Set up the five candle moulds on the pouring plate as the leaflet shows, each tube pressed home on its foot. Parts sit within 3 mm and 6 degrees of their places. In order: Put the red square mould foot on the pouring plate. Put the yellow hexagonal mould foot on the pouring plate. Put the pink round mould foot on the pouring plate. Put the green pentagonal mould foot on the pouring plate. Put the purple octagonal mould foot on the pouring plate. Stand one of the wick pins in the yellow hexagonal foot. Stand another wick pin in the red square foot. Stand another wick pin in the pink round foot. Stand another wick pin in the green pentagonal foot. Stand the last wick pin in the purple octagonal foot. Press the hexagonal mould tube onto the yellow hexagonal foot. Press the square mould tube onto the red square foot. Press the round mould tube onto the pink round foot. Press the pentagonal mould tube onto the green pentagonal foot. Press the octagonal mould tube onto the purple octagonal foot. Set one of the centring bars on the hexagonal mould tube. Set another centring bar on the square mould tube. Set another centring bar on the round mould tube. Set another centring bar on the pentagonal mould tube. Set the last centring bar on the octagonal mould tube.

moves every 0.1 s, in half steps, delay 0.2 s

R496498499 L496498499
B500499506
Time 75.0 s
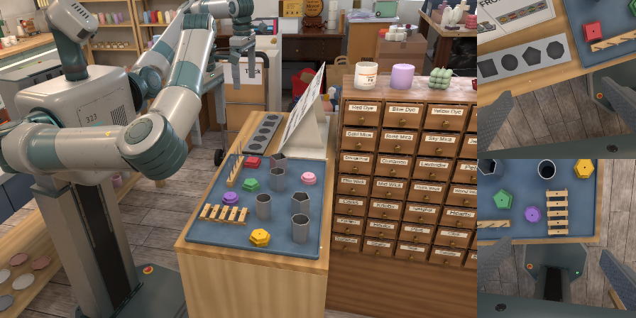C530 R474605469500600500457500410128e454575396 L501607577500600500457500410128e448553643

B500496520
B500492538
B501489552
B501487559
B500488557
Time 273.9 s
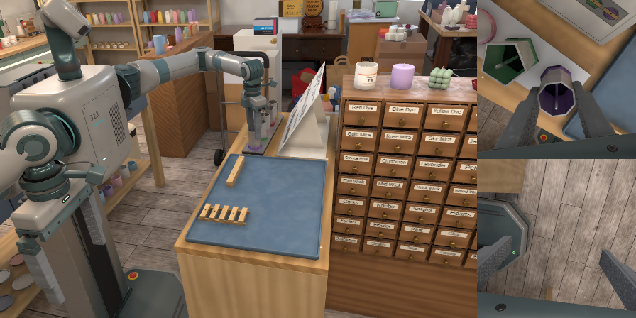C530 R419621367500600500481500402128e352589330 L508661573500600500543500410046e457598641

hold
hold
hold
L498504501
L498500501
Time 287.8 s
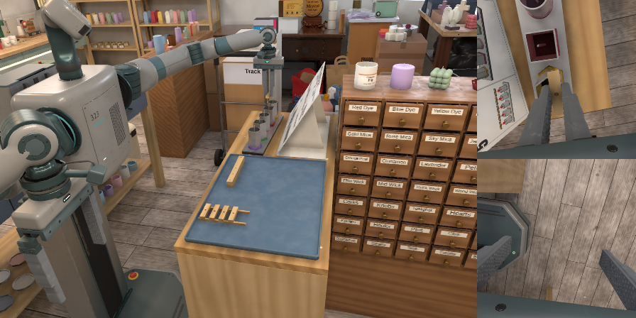C530 R419621367500600500481500402128e352589330 L529645644500600499405500533015e445593648

L511500505
L511500505
L511502505
L511502505
L509504504
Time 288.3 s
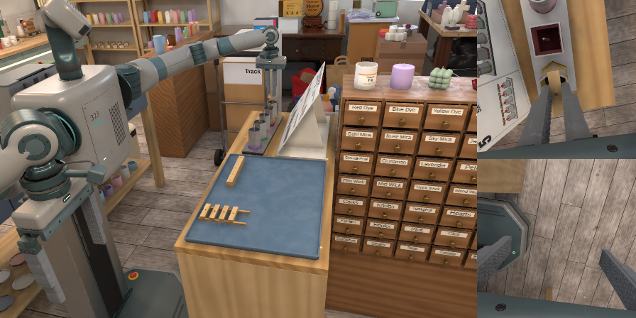C530 R419621367500600500481500402128e352589330 L532645645500600499405500533015e448593646

L506506502
L502508501
L500510500
L498510501
L498512499
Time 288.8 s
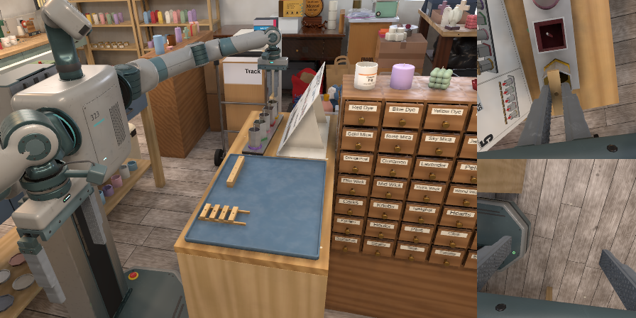C530 R419621367500600500481500402128e352589330 L534647646500600499405500533015e450593645

L496512499
L495512497
L495512497
L495512497
L497510497
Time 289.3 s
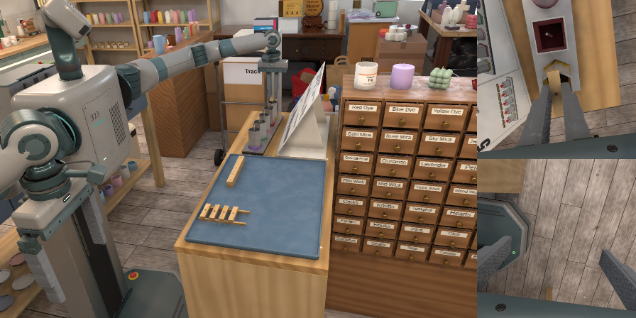C530 R419621367500600500481500402128e352589330 L534649646500600499405500533015e450594645

L496510499
L496510499
L496508499
L498508499
L498506499
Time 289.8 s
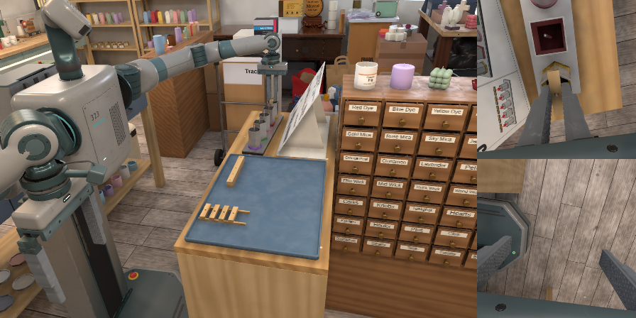C530 R419621367500600500481500402128e352589330 L533652645500600499405500533015e449595646

hold
hold
L498502499500500500514
L498502499500500500512
L499498498
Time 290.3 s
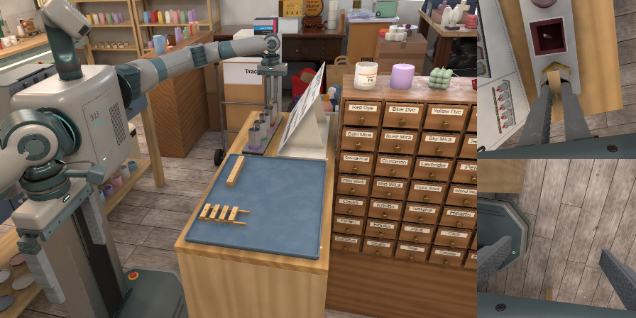C530 R419621367500600500481500402128e352589330 L533653645500600499405500533021e449595646

L499490498
L499476498
L498452493
L494428482
L486420451
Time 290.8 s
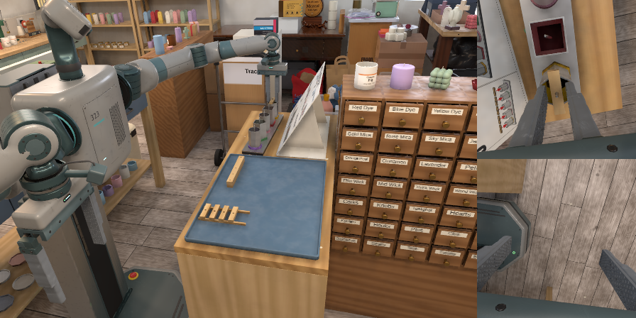C530 R419621367500600500481500402128e352589330 L533652645500600499405500533027e449595646

L479426414
L473448383500498500500
L468472365
L463492360499498502500
L459506359
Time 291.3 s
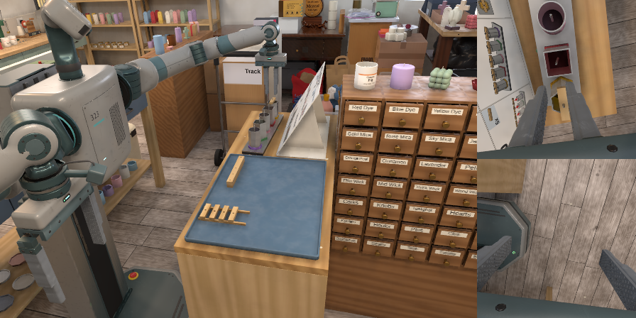C530 R419621367500600500481500402128e352589330 L530639631501600500405501532027e449593646

L458510361
L458508363498498501500e522504487
L458508361e529502483
L459510359
L460514355498498501500
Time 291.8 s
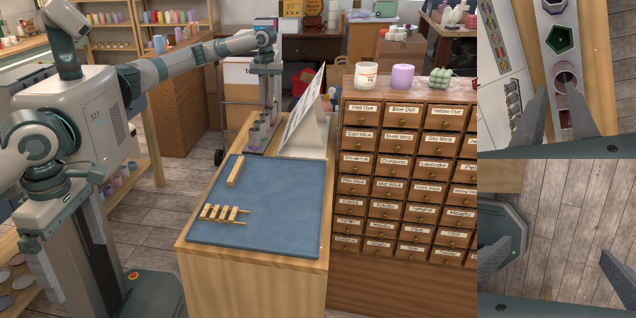C530 R419621367500600500481500402128e352589330 L523639604500600500405500531027e451594645

L462516355
L460518355
L457516356499498502500
L457512356e571508442
L459510357
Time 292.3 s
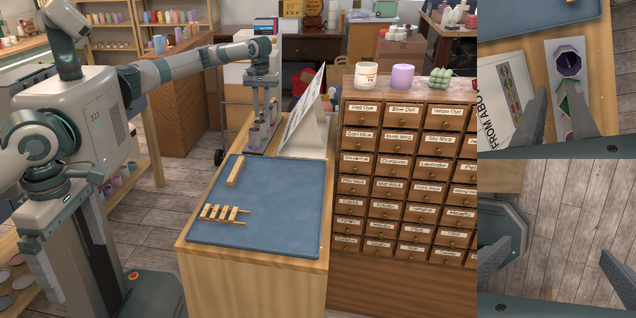C530 R419621367500600500481500402128e352589330 L516642575500600500405500530027e460595639

L459508357498498499500
L460508355
L459506357498498499500e580490408
L461506357499498502500e580480403
L461506359e578480394
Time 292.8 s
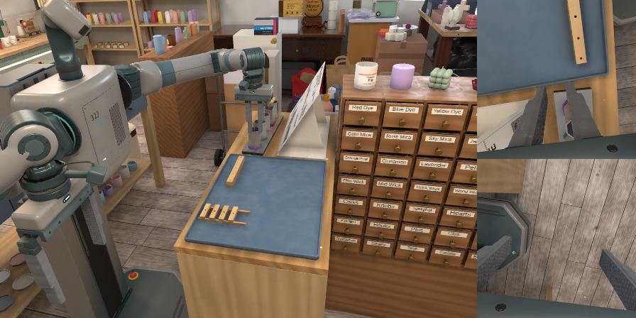C530 R419621367500600500481500402128e352589330 L508645546500600500404500529027e475597625

Re502496501 L461508357499498502500
L461510359
L461512359498498499500
L461512357
L462510355498498499500
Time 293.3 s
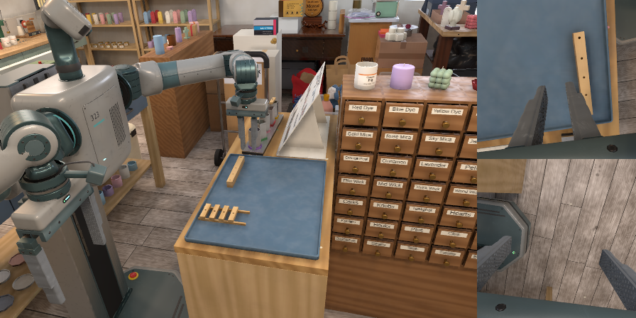C530 R419621367500600500481500402128e352589330 L500646518500600501404499527027e490594603

L464510356
L465514358
L464522362498498499500
L464530364
L466544377
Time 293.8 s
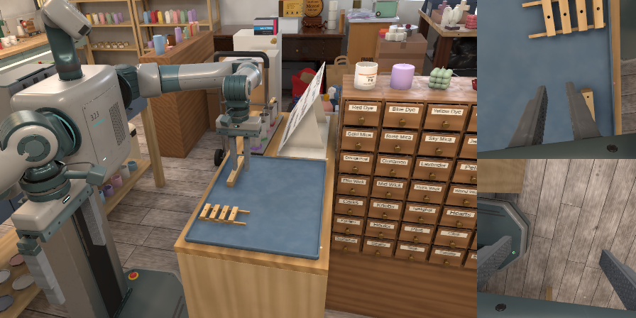C530 R419621367500600500481500402128e352589330 L493649489500600501404500526027e501596575

L471556393
L477564422
L484564452
L492550477
L496534493
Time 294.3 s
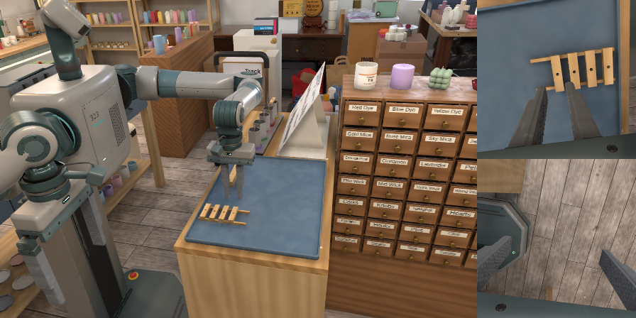C530 R419621366500600500481500402128e352589330 L487659466500600501403499526027e503601550

L496518499
hold
L498502501
hold
hold
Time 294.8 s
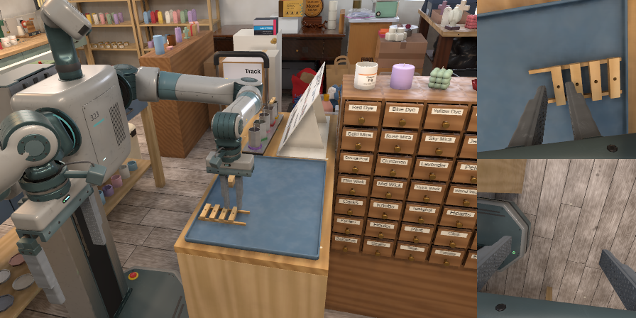C530 R419621367500600500481500402128e352589330 L487665464500600500403500526027e502606548

hold
hold
hold
L499498504
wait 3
L498498501500500500492
L497504503
L495510505
L495522505
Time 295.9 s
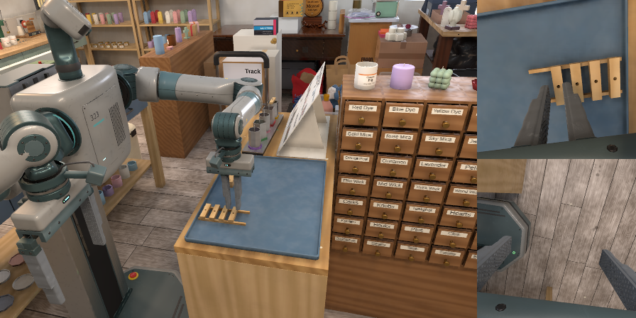C530 R419621367500600500481500402128e352589330 L487665465500600500403500526019e502606548

L495530505
L497534505
L499532504
L499524504
L497516503
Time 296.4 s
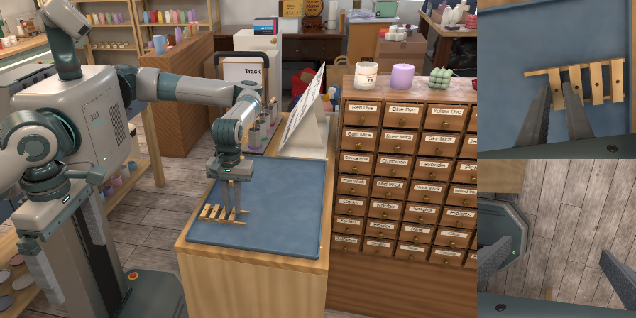C530 R419621367500600500481500402128e352589330 L486670465500600500403500526019e502609549

hold
hold
hold
L499498502500500500481
hold
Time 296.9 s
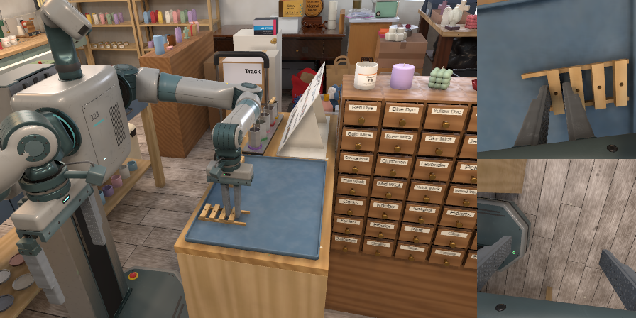C530 R419621367500600500481500402128e352589330 L486673465500600500403500526019e501611549

hold
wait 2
L499490502
L497478503
L499454510
L498430522
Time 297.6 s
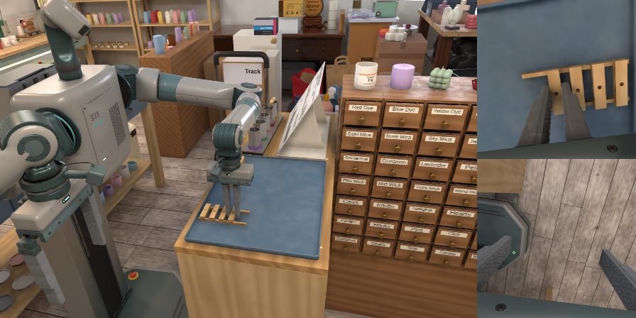C530 R419621367500600500481500402128e352589330 L486673465500600500403500526015e501611549

L506418549
L513418582
L521430609
L524446628502502501500
L526458635502502501500
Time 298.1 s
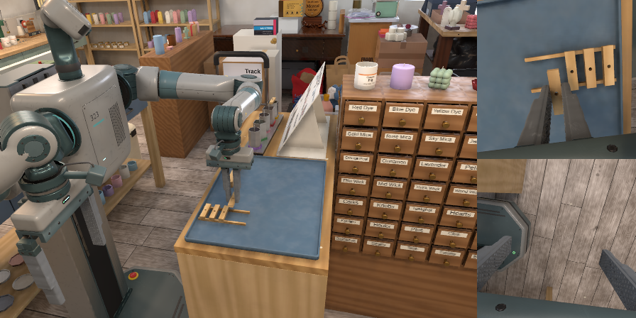C530 R419621366500600500481500402128e352589330 L487661471500600500403500526015e502604555

L530464638
L531468641
L534474646502502501500
L533476649
L532476651500502500500
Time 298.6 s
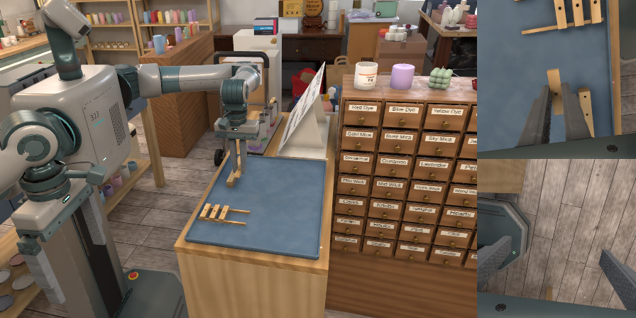C530 R419621367500600500481500402128e352589330 L493652497500600500404500527015e499599581

L531476649500502500500
L527476648
L526478645502502501500
L527478646
L527478646502502501500
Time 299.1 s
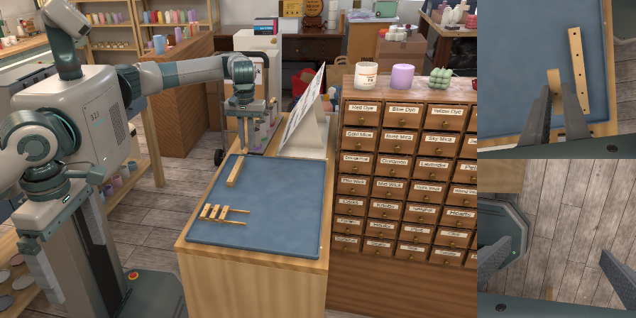C530 R419621367500600500481500402128e352589330 L500647526500600499404500528015e487597609

L527478646
L527476648501504498500e412482588
L529474648
L528472650
L528472650
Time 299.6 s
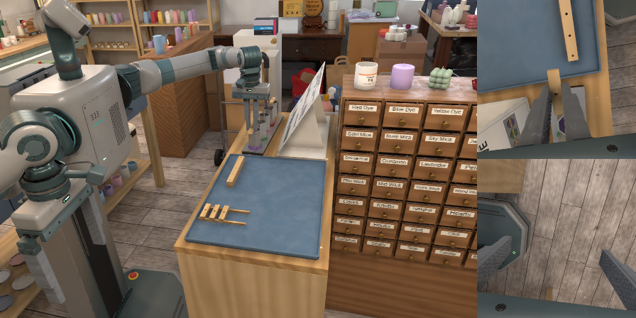C530 R419621367500600500481500402128e352589330 L506643555499600500404499529015e470595630

L529474648500502500500
L529476646
L530476645
L530476645502502499500
L532480645
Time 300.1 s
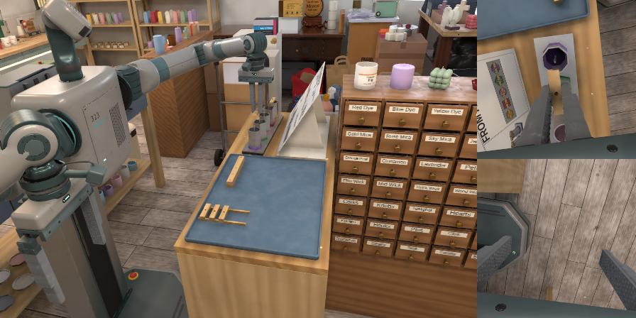C530 R419621367500600500481500402128e352590330 L513638585499600499405500531015e454592643

L534484646502502499500e466490518
L532496635
L528512621
L517532591
L509546558
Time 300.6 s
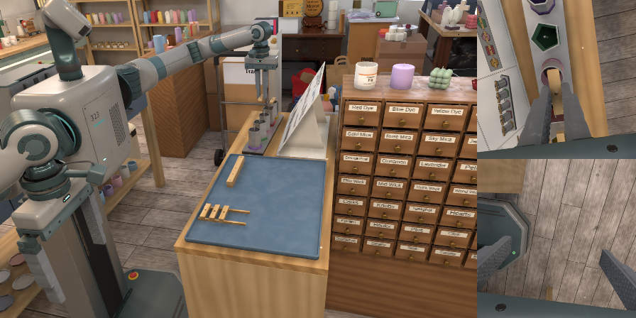C530 R419621367500600500481500402128e352589330 L519635613499600499405500532015e445591648

L502546530
L499534512
L497520503
hold
hold
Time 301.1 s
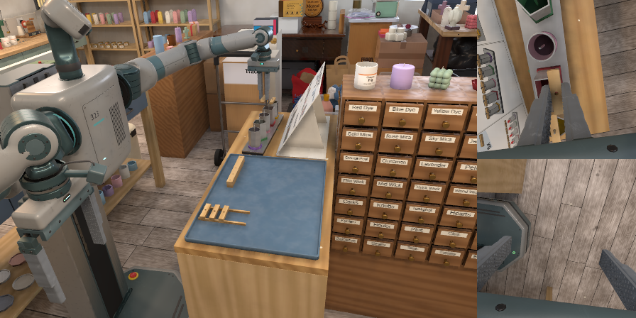C530 R419621367500600500481500402128e352589330 L522642626500600500405500532015e442592649

hold
hold
hold
hold
L499498498
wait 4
L500498500
L504498501
L510500503
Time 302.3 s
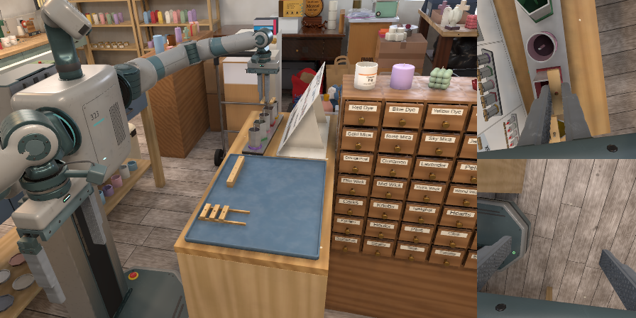C530 R419621367500600500481500402128e352589330 L522644625500600500405500532015e442592649

L512500503
L514500502
L514500504
L512502503
L512504503
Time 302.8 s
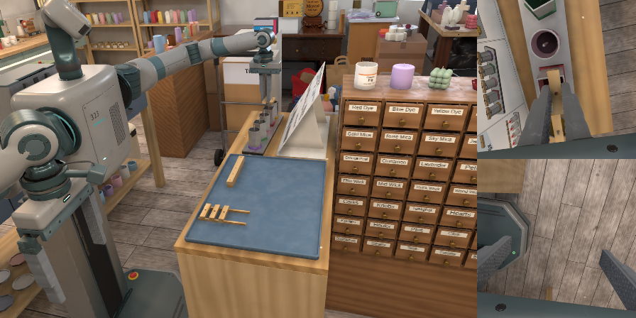C530 R419621367500600500481500402128e352589330 L524644626500600500405500532015e444593649

L510506503
L510506503
L508506502
L506508502
L502508501
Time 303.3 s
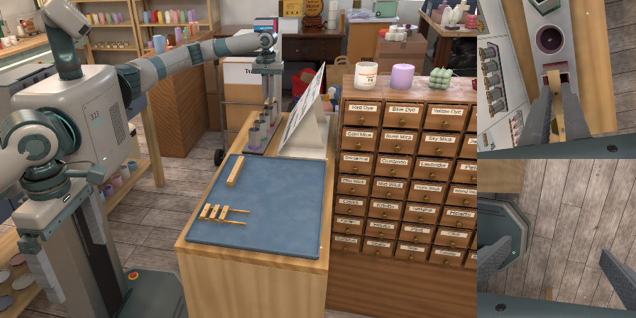C530 R419621367500600500481500402128e352589330 L527645626500600500405500532015e446593648

L500510500
L498510499
L498512501
L495512503
L495512505
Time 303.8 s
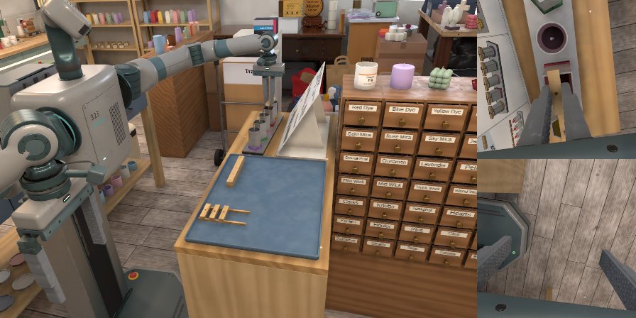C530 R419621367500600500481500402128e352589330 L528648626500600500405500532015e446594647

L495512505
L497512503
L498512501
L498510501
L498510501
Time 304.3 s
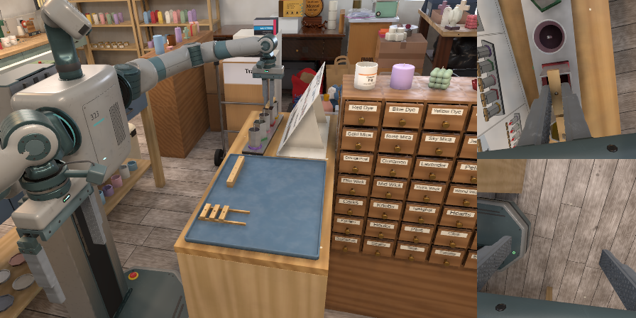C530 R419621367500600500481500402128e352589330 L527650627500600500405500532015e445594648

L498508501
L498508499
hold
L498502499
hold
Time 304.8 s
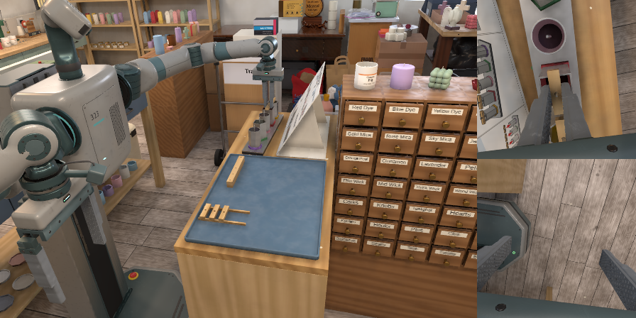C530 R419621367500600500481500402128e352589330 L527653628500600500405500532015e445595648

hold
L498498499500500500515
L498498499500500500512
hold
hold
